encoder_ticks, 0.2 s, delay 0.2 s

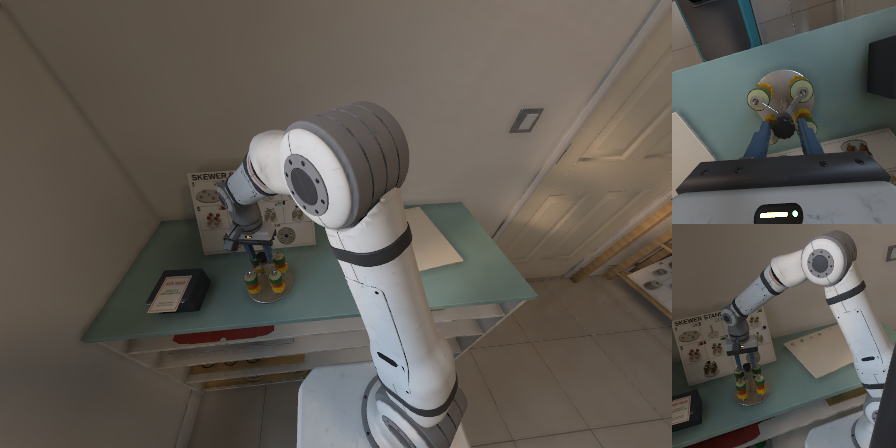R joints -41 21 105 0 53 -131, 438 326 148, 0 0 -100, 15 99 0, 39. Torso joints 455. Base. Camera 6 143 671, 72 -6 -69, -9 -100 0
1584,2293,3247,2048,2655,562,39,455,0,0,2048

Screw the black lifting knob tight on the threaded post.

1584,2290,3251,2051,2651,224,25,455,0,0,2048
